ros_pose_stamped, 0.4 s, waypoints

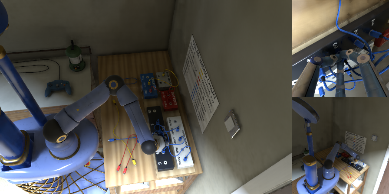R 567 -19 847, 37 40 -84, 66 52 54, 3, tips 0 -5 142, 12 0 145, -11 6 146. Base. Camera 350 -536 2098, 12 55 -83, 99 -15 4
pose: {position: {x: 0.5668, y: -0.0195, z: 0.8471}, orientation: {x: 0.407, y: 0.868, z: 0.273, w: 0.085}}
gripper: {position: 0.0035}
thumb: {thumb_x: 0.0000, thumb_y: -0.0047, thumb_z: 0.1422}
index: {index_x: 0.0117, index_y: -0.0001, index_z: 0.1446}
middle: {middle_x: -0.0111, middle_y: 0.0062, middle_z: 0.1457}
base: {forward: 0.0000, left: 0.0000, turn_left: 0.000}

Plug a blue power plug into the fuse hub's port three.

pose: {position: {x: 0.5671, y: -0.0194, z: 0.8478}, orientation: {x: 0.407, y: 0.868, z: 0.272, w: 0.084}}
gripper: {position: 0.0084}
thumb: {thumb_x: 0.0000, thumb_y: 0.0063, thumb_z: 0.1354}
index: {index_x: -0.0131, index_y: -0.0078, index_z: 0.1288}
middle: {middle_x: 0.0131, middle_y: -0.0081, middle_z: 0.1280}
base: {forward: 0.0001, left: 0.0001, turn_left: 0.000}
